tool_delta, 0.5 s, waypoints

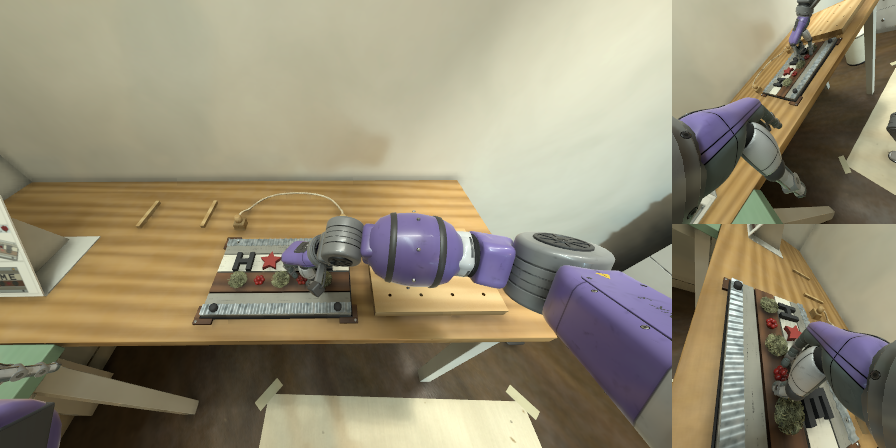R -84 491 279, 0 100 0, -85 0 52, 15, tips 14 26 124, 15 67 125, 7 45 62, -10 44 55. L -458 392 28, 0 100 0, -50 0 -86, 66, tips 15 8 124, 15 -101 125, 6 -44 74, -10 -40 66. Base. Head 0 47. Camera 500, 0 73 69, 100 0 0

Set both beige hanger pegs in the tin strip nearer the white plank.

R496500473500500500506t500497500i500505500m500499507r500499505 L492459504500500503480t500484500i500511500m500500500r500500500 B500500500 E500500
